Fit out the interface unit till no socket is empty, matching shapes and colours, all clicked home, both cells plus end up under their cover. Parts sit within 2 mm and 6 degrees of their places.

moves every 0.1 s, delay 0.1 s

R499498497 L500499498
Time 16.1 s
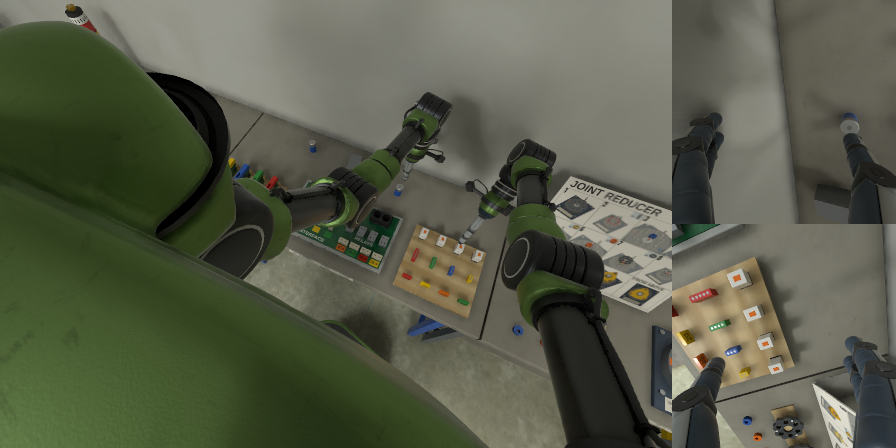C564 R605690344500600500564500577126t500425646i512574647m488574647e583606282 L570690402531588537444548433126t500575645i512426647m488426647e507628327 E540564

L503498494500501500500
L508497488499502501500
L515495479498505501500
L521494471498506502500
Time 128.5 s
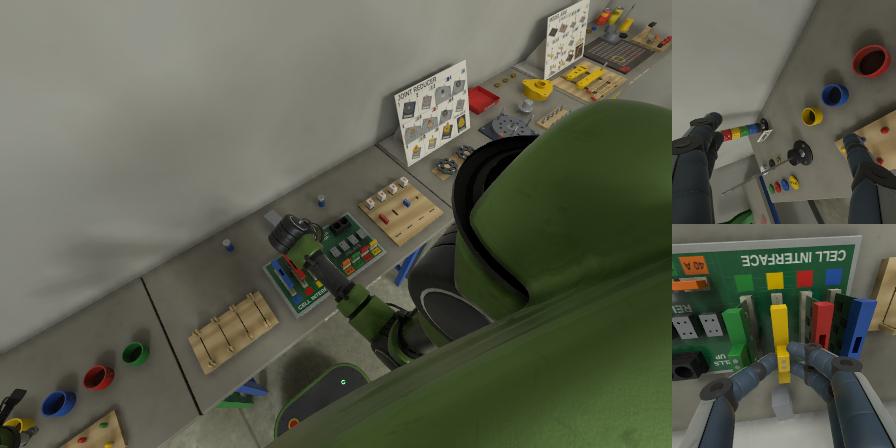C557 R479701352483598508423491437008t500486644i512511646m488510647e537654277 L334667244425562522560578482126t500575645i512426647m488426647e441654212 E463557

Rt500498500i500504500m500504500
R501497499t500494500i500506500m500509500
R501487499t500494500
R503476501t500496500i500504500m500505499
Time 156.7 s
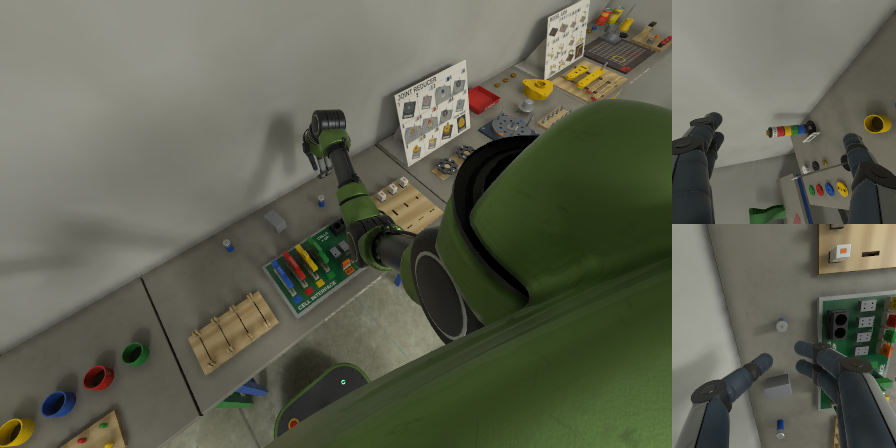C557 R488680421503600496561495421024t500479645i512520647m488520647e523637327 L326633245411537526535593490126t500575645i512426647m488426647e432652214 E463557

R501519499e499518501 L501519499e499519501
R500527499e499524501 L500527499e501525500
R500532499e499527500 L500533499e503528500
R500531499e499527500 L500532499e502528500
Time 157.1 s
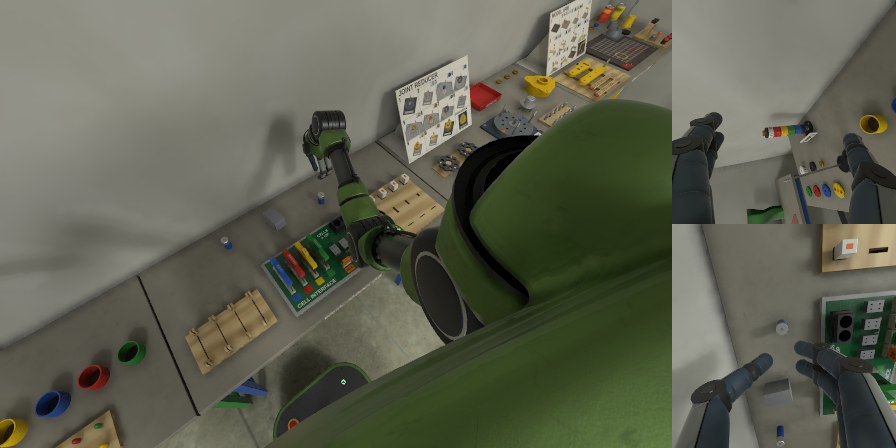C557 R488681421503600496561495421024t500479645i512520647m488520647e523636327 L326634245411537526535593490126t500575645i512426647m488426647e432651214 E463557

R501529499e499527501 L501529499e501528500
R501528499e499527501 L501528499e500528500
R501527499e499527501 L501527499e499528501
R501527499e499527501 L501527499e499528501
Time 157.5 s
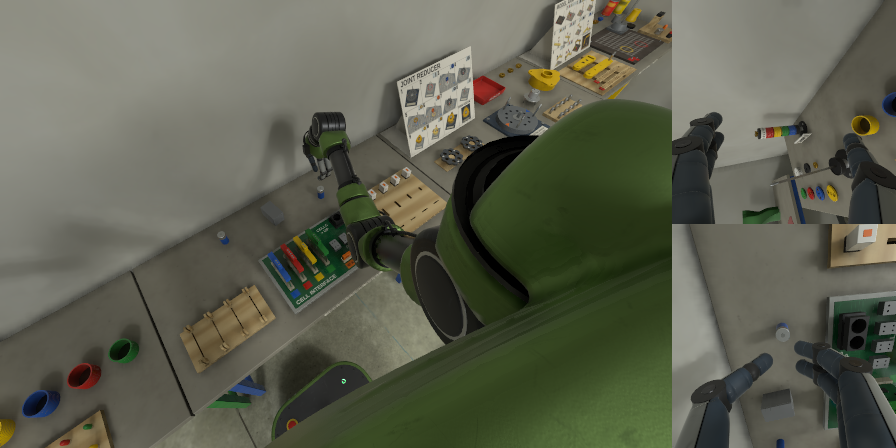C557 R488682421503600496561495421024t500479645i512520647m488520647e523636327 L326635245411537526535593490126t500575645i512426647m488426647e433651213 E463557

R500527499e499527501 L501527499e499528501
R500527499e499527501 L501527499e499528501
R500525499e499527501 L501526499e498528501
R501520499e499527502 L500521499e494527502
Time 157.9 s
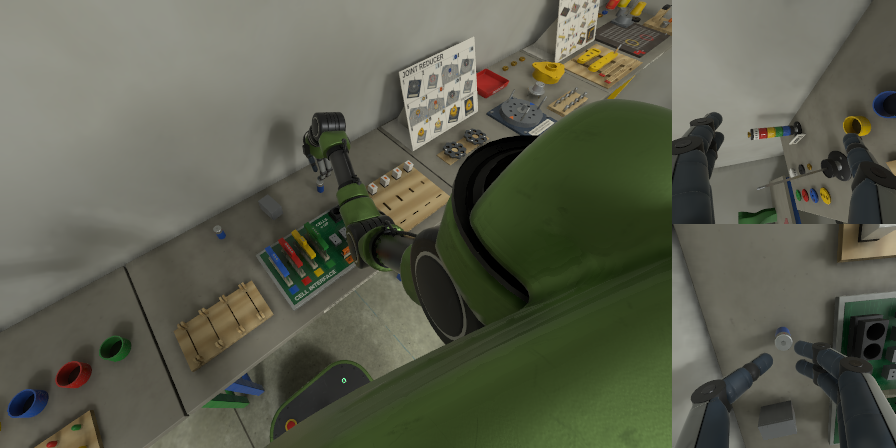C557 R488682421503600496561495421024t500479645i512520647m488520647e523636327 L326635245411537526535593490126t500575645i512426647m488426647e433651213 E463557

R501512500 L500513499e494519502
hold
hold
hold
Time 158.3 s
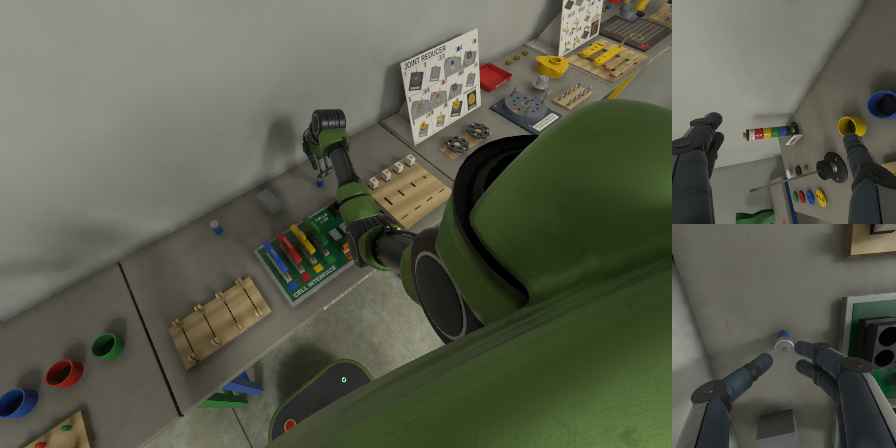C557 R488680421503600496561495421024t500479645i512520647m488520647e523637327 L326633245411537526535593490126t500575645i512426647m488426647e432652214 E463557

R501504498t500497500i500503500m500503500
R501508498500501499500t500491500i500509500m500509500 L501500499
R500516499i500509500
R500521499
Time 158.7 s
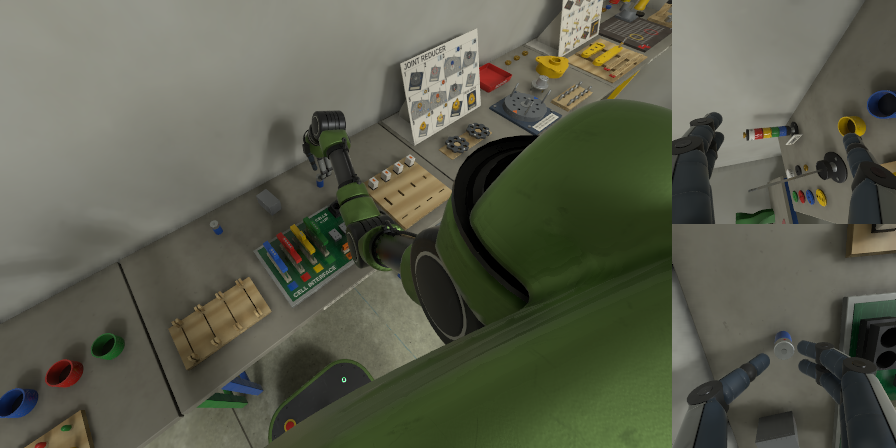C557 R488681421503600496561495421034t500474645i512525647m488525647e523637327 L326633245411537526535593490126t500575645i512426647m488426647e432652214 E463557

R500520499
R501515499
hold
R501503499
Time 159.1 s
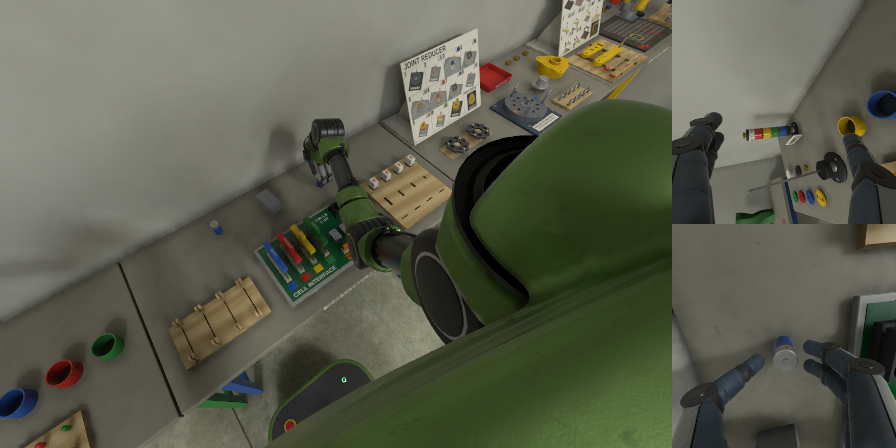C557 R488687421504600496560495420042t500470645i512529647m488529647e523637327 L326633245411537526535593490126t500575645i512426647m488426647e432652214 E463557

hold
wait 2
R500500499t500508500i500491500m500491500
Rt500511500i500487500m500488500
Rt500511500i500487500m500488500
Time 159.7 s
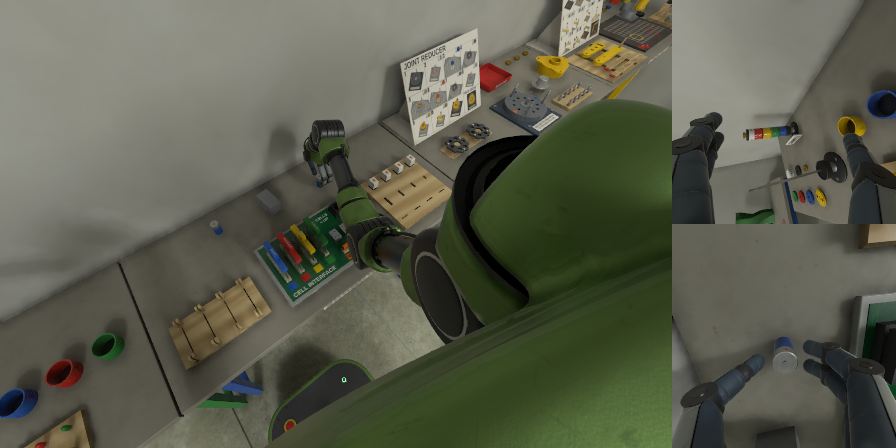C557 R488688421503600496560495420039t500472645i512527647m488527647e523637326 L326633245411537526535593490126t500575645i512426647m488426647e432652214 E463557

Rt500511501m500489500
Rt500506498i500494498m500494498
Rt500516492i500486494m500488494
Rt500525486i500478490m500481491
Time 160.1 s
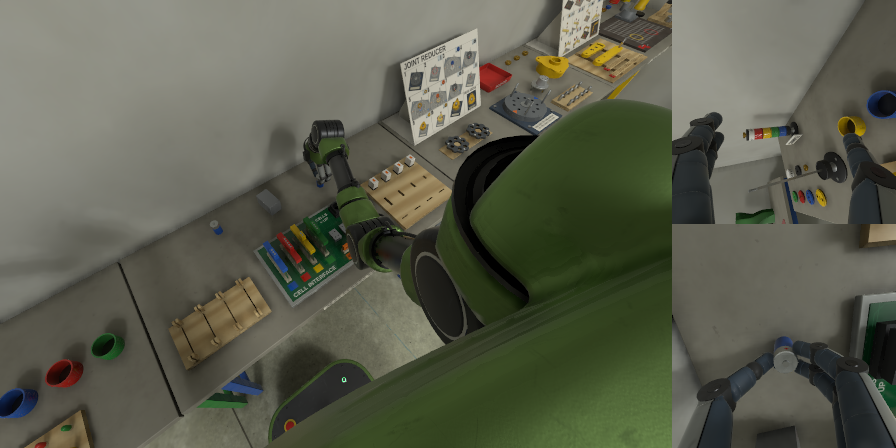C557 R488688421503600496560495420018t500482646i512518647m488516647e523637326 L326633245411537526535593490126t500575645i512426647m488426647e432652214 E463557

R500498500t500525486m500481491
R501490499i500478490
R502481496m500480491
R507473486t500523488i500477489
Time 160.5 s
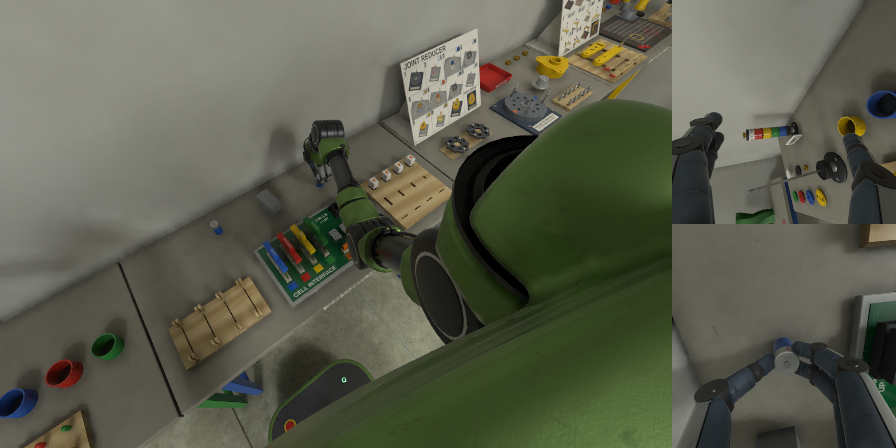C557 R488688421503600496560495420015t500484643i512517647m488515646e523637326 L326633245411537526535593490126t500575645i512426647m488426647e432652214 E463557

R513470473
R519472461499500499500
R522474452498500498500
R524477448497499498500
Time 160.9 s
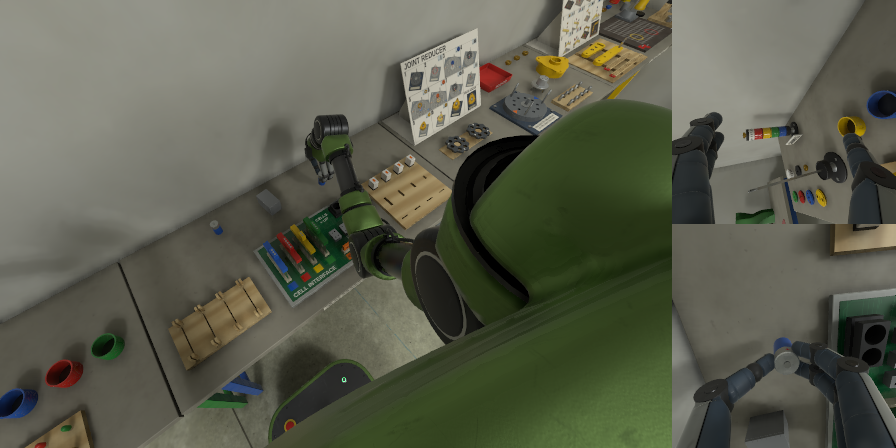C557 R491679415504600497560495420015t500484643i512517646m488515646e525641321 L326633245411537526535593490126t500575645i512426647m488426647e432652214 E463557

R525480446497499498500
R524486450497500498500
R521494455497500498500
R516503467
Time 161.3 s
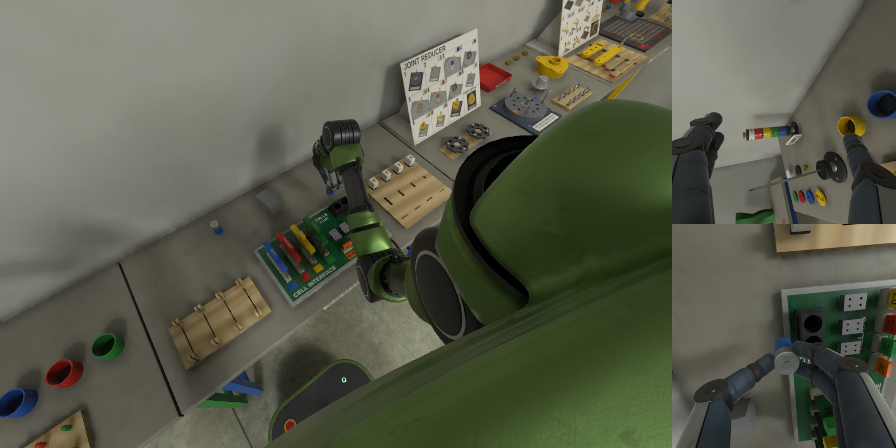C557 R499672398505600495561492421015t500484643i512517646m488515646e529647310 L326633246411537526535593490126t500575645i512426647m488426647e432652214 E463557

R511510478
R507511489
R504508495
hold
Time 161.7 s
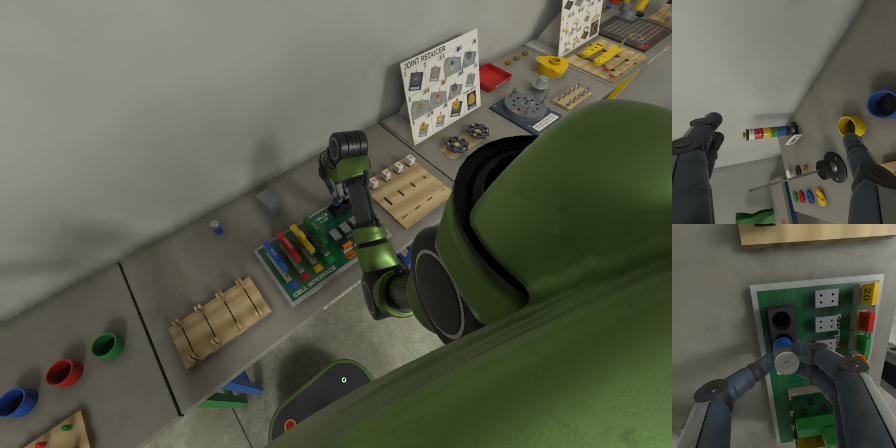C557 R503674390507600493560490421015t500484643i512517646m488515646e531650303 L326633246411537526535593490126t500575645i512426647m488426647e432652214 E463557

hold
hold
hold
R499501500500500499500
R499504500500500498500
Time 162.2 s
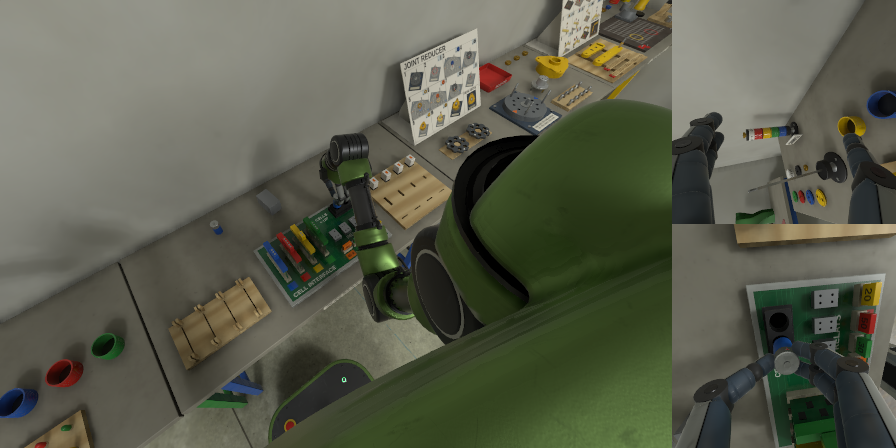C557 R503675389507599492560490421015t500484643i512517646m488515646e531650302 L326633246411537526535593490126t500575645i512426647m488426647e432652214 E463557

R499507500
R500509500
R500512500
R501514500
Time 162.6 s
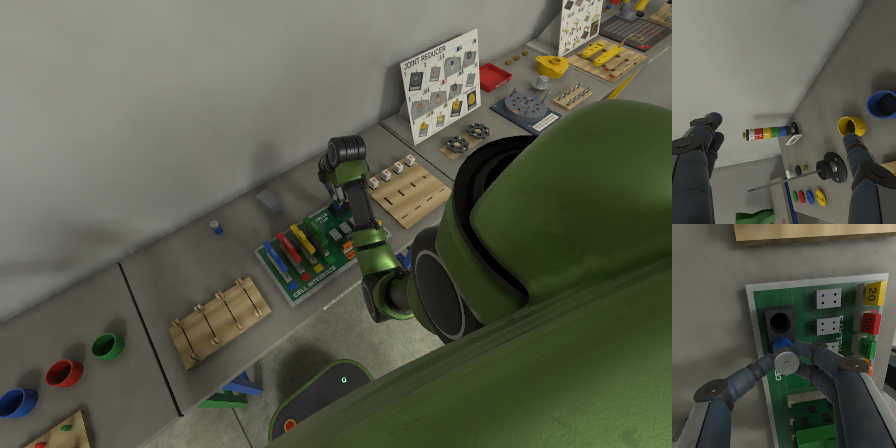C557 R503678390509599492560489421015t500484643i512517646m488515646e531650302 L326633246411537526535593490126t500575645i512426647m488426647e432652214 E463557

R501514499
R501513499
R501511499
R500508499
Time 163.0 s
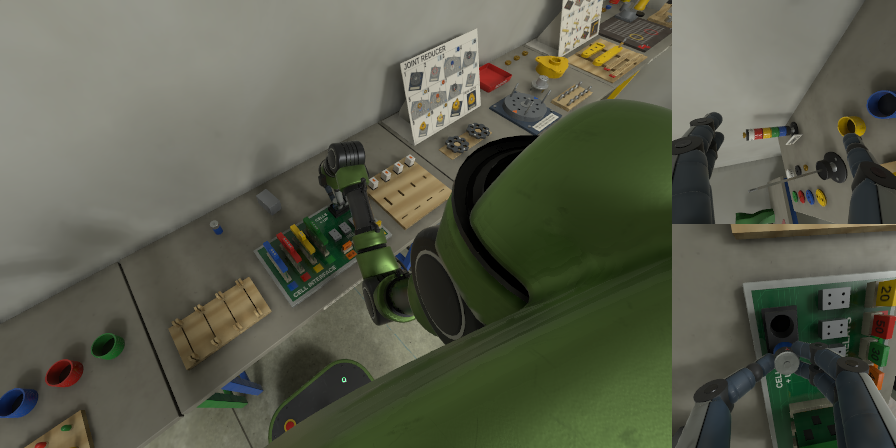C557 R503682390509599492560489421015t500484643i512517646m488515646e532650301 L326633246411537526535593490126t500575645i512426647m488426647e432652214 E463557

hold
Rt500522490
R501501499
R501500499
hold
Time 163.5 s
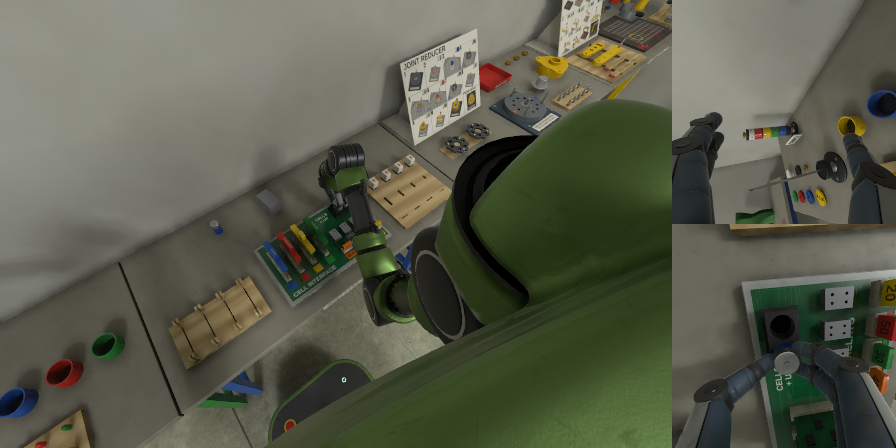C557 R503684390509599493560489421015t500484643i512517646m488515646e532651301 L326633246411537526535593490126t500575645i512426647m488426647e432652214 E463557

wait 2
Rt500517493i500482492m500485494
Rt500506498i500494498m500495498
Rt500499500i500501500m500501500
Rt500498500i500502500m500502500
Rt500497500i500503500m500503500
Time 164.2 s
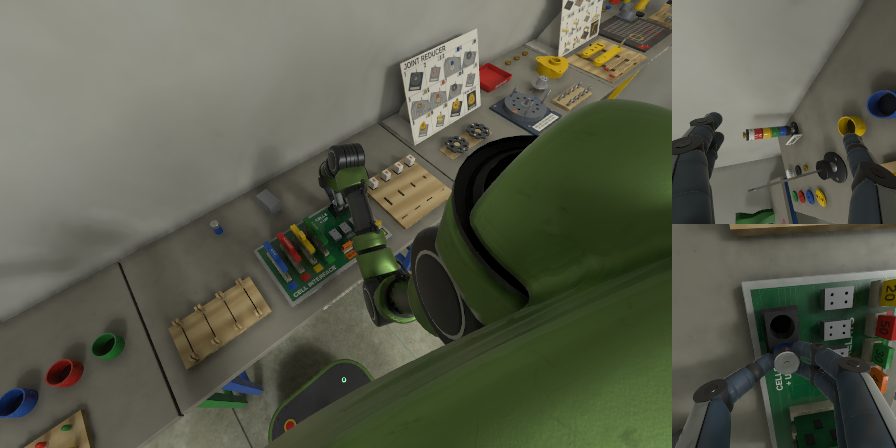C557 R503683390509599492560489421018t500483644i512518647m488516646e532651300 L326633246411537526535593490126t500575645i512426647m488426647e432652214 E463557

R501498499t500497500i500503500m500504500
R501487500t500489501i500510500m500512500
R503475502t500491501m500510500
R515471512501500501500i500506500
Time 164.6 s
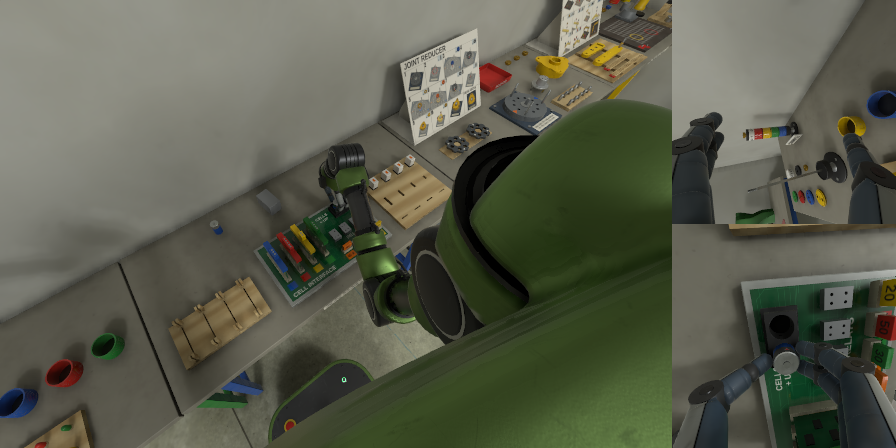C557 R503683389509599492560488421028t500477644i512523647m488522646e532651300 L326633246411537526535593490126t500575645i512426647m488426647e432652214 E463557

R529476523t500497501
R544488535502500502500
R553498542502500503500
R558505545503500504500
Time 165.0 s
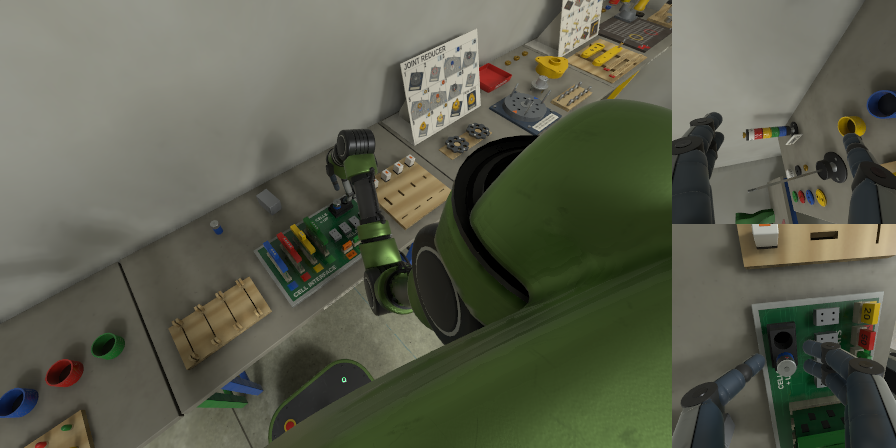C557 R510675396507599493560490421042t500470645i512529647m488529646e533649306 L326633246411537526535593490126t500575645i512426647m488426647e432652214 E463557

R558508545503500504500
R553514541
R545519534503500502500
R531525522
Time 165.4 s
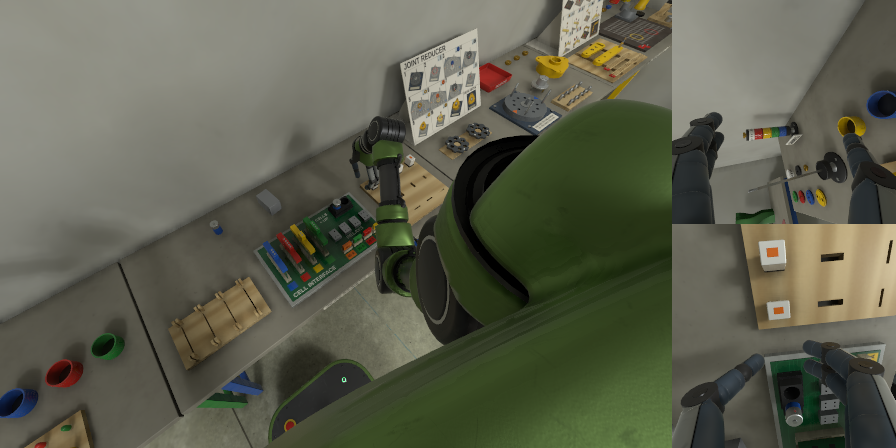C557 R528678410503600496561495421042t500470646i512529647m488529646e538645315 L326633246411537526535593490126t500575645i512426647m488426647e432652214 E463557

R517527511
R506523503
R501515500
hold
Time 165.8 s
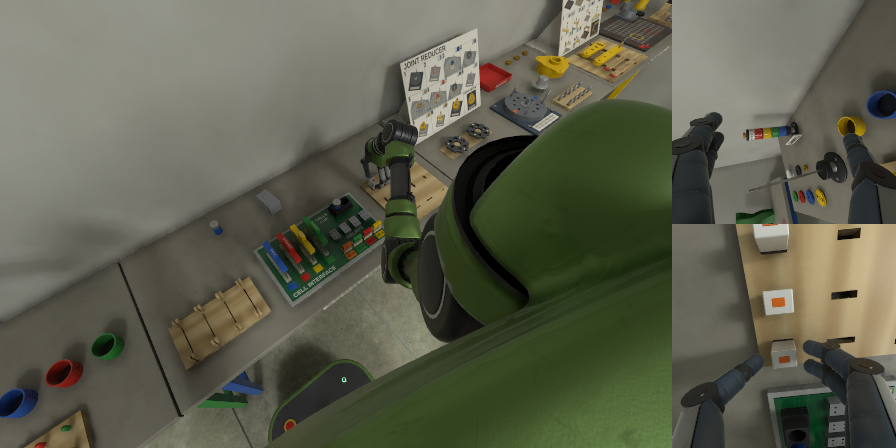C557 R535686416502600497561496421042t500470646i512529647m488529646e541644318 L326633245411537526535593490126t500575645i512426647m488426647e432652214 E463557

hold
hold
hold
hold
R500498498t500509500i500491500m500493501
